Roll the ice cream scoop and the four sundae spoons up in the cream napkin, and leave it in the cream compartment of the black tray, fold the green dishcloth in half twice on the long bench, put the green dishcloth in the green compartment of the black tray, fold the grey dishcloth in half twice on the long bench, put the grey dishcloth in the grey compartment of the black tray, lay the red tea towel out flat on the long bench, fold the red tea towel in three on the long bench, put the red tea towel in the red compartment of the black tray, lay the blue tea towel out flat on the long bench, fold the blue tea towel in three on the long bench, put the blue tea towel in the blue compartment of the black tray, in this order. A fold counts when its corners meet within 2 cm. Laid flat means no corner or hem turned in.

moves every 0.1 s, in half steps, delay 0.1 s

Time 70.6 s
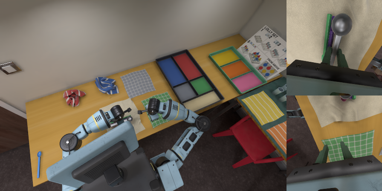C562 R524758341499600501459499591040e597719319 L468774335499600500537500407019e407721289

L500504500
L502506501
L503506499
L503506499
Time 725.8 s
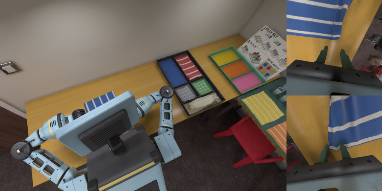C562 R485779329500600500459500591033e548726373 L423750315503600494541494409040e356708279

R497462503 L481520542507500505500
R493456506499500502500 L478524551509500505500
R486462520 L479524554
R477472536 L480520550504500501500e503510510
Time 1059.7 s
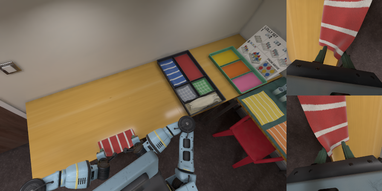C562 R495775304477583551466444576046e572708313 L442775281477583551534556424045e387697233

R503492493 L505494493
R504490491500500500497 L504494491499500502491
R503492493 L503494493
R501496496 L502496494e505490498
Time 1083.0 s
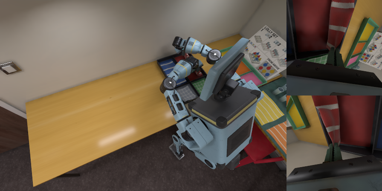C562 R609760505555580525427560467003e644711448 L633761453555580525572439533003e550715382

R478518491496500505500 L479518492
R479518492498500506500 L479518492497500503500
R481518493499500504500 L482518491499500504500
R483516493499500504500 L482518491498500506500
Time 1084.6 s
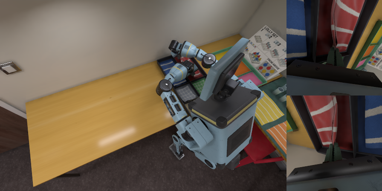C562 R600771501550584522424555466003e636719444 L624771449550584522576445534003e544717380

R493518497 L495520496
R494516498501500498500 L497516497
R496514500 L498510499
hold
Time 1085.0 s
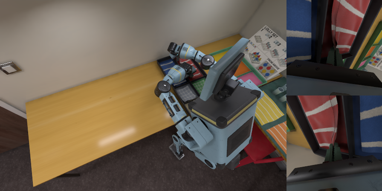C562 R599775500551583523424556466003e633722442 L622775448551583523576444534003e542720379

L500502500
R500500500
hold
R500500500500500500514 L500500500500500500514
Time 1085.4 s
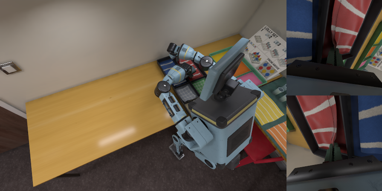C562 R599776500551583523424556466003e632723442 L622775448551583523576444534003e542720379

R504498501500500500505 L504498501500500500505
R505496504 L507498503500500500503
R507496505499500502503 L507496503
R506498502500500500513 L508496501500500500512
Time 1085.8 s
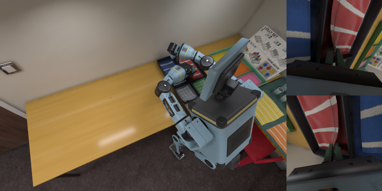C562 R599775501551583523424556466006e633722442 L623775448551583523576444534013e542720379

R507496503500500500500 L507496503
R504494501 L506496502
R499490502 L500490500
R493486495 L495486496
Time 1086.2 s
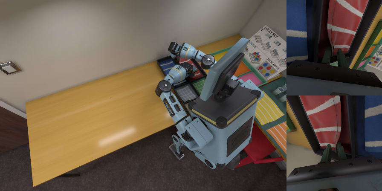C562 R600774501551583523424556466019e635721444 L624774448551583523576444534020e544720380

R490482494 L491482496
R490482494500500500504 L491482495
R490484494 L491482495
R491482496500500500497 L491484496
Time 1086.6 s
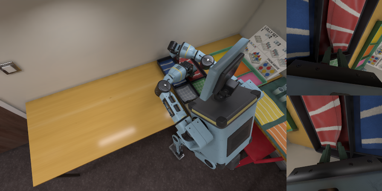C562 R598770500551583523424556466023e633720442 L622770447551583523576444534020e542718379

R493488497 L494490498
L498496499
hold
R499498502 L497498501500500500505
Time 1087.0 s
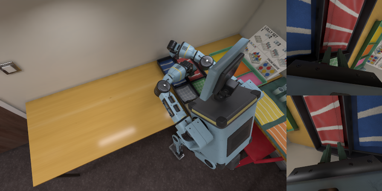C562 R597768499551583523424556466021e631720440 L621768447551583523576444534020e541716378

R494488500 L494492498
R489482496499500502503 L489484496499500502500
R486480492498500506500 L485480494498500506500
R484478492498500510505 L481478493495500509503
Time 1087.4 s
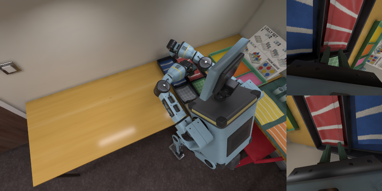C562 R595766499550584523424555466024e628720437 L620766447550584522576445534025e540715377

R477470487496500516500 L476470491492500514500
R475462486496498520505 L472462489491500518504
R475460486495498524500 L478460485491500522500
R482464491496498526505e546446526 L487462484491500524505
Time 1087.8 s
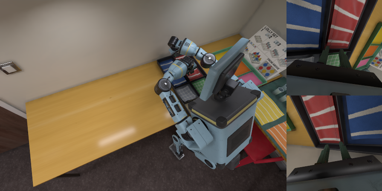C562 R590759496539590521418544464033e632713440 L614759444540590518582456537032e541708376

R489468496495498528500 L493466484488500525500
R496472499495498528500 L497470486488500525503
R498478499497498525500 L500476489490500520500
R498484499498498516500 L501484492493500512500
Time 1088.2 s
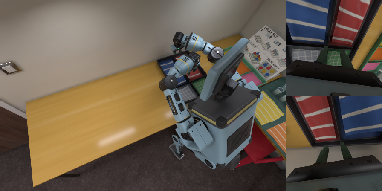C562 R588752495519596519411525461038e643703446 L613752441523597510588475540040e548699377

R498492499 L500494496498500506500
R498498499499500502505
hold
R502500501500500500497
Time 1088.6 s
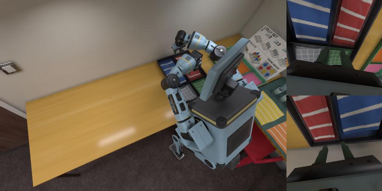C562 R588751495514597518410520461043e648701448 L613750440519598509589479540040e551696378

R502500501
hold
hold
B500499499
B499494496
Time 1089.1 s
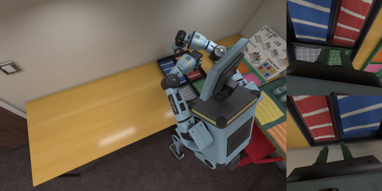C562 R588750495514597518410521461040e648701449 L613750440519598509589479540040e551696378

B498486491
L504500501499500502500 B497479486
B496473482
B495470480
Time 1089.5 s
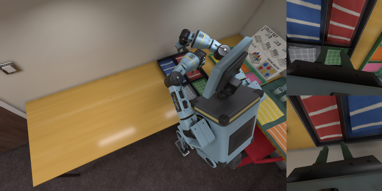C562 R600751500515597518409521464040e656701451 L623750444519598508590479537040e557696382

B495469479
B495471480
L500500500 B496475483
B497481488
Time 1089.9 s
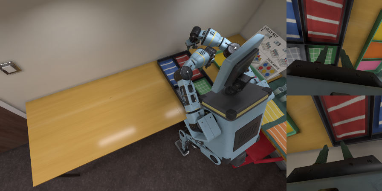C562 R623751508516597517407520469040e676701456 L642750451519598506593480532040e573696393

B498488493
hold
hold
hold
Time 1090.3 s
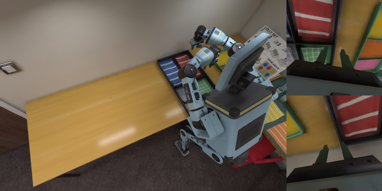C562 R630751510516597516406520471040e685701457 L649750453519598506593480530040e580696398

hold
hold
hold
hold
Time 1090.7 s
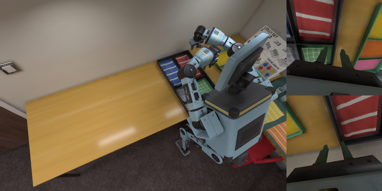C562 R630751510516597516407521471040e684701457 L648750453520598506593480530040e580696398

R492508499499498504495 L495508502499498504494
R486518499495496507492 L492518505497496507500
R481528499492494510492 L488530508496494511492
R477534498491492512492 L486534509495492513492
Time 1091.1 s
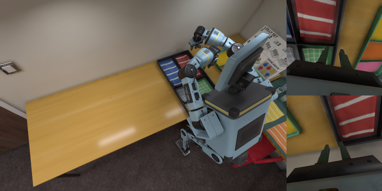C562 R628753510513598514406517469028e684703457 L647753454516599505593483532031e581696398

R484522498 L491524507496496509492e510518508
R494508500 Le497526507
R498500499499500502492 L498500499500500500492e492528505
R492514499496496505500 L495510502499496504500e500522506
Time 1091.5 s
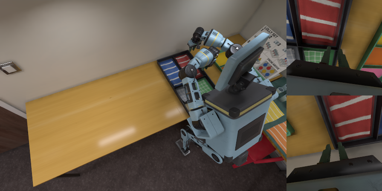C562 R625757510508599512407512466017e683705458 L645757455511599503593489535017e583700400

R481528499492494510497 L489526506496494511500e514516508
R480524501495494509500 L491524507496494509500e514516508
Le502526507
Le496526505
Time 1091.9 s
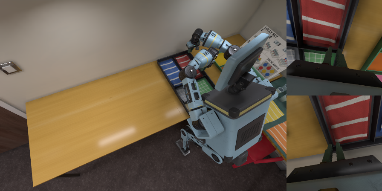C562 R622762509503600508408506462013e682709458 L644761456505600501592495538016e584705402

R496506500499500504494 L497508501501500503493
R488530498495496507500 L494530504496496509500e514524508
R485532501495494509500 L495536509496494509495e518526509
R492546499e495522502 L498548506e510534508
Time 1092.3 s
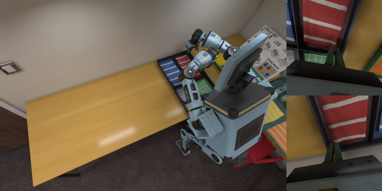C562 R620765509499600506408502460004e682711458 L643765456501600500592499540004e585710403

R496540500 L499542504501500503500e502528505
R497528501 L500532500
R501528498 L501524498
L499508502
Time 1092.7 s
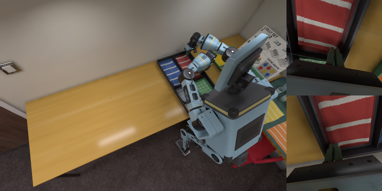C562 R619773509498600505409500459004e681715459 L643773457500600500591500541004e586716404

L500502500
hold
hold
R501506503497500501500 L503506499
R503512503496500500500 L503512497498500499500
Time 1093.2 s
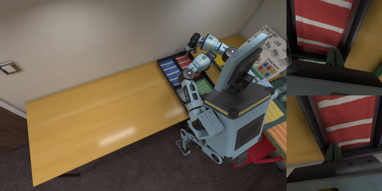C562 R619773509498600505409500459004e681716459 L643774457500600500591500541004e586716404

R504514501 L503514497
R501510503 L501510498
R500506500 L499506497
R496504499 L494504498
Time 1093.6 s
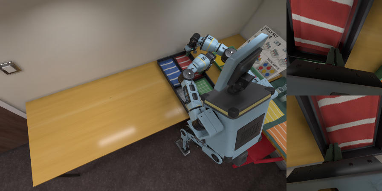C562 R620776510498600503409499459004e680718459 L643776456500600499591500541004e586718404

R494504498 L493504497
R491506495 L491504496
R491504495 L491502496
R491504495 L491502496
